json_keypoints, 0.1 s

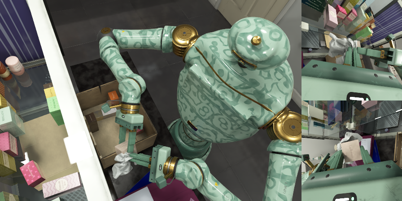R 476 -79 425, 57 57 -59, 5 -74 -67, 48. L 482 -30 434, 46 -81 -36, -58 -58 57, 3. Base. Camera 633 102 1171, -40 -31 -86, -74 66 11
{"right": {"points": [407.5, -147.9, 496.3, 474.0, -54.0, 448.1, 477.3, -104.7, 402.3]}, "left": {"points": [427.0, 66.9, 477.2, 475.4, -37.1, 440.1, 488.6, -23.9, 427.3]}, "base": [0.0, 0.0, 0.000]}

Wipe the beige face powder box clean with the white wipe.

{"right": {"points": [406.8, -147.1, 497.5, 474.8, -56.8, 447.8, 476.5, -99.3, 407.5]}, "left": {"points": [422.0, 66.1, 475.3, 468.9, -38.8, 438.5, 483.6, -24.2, 424.1]}}
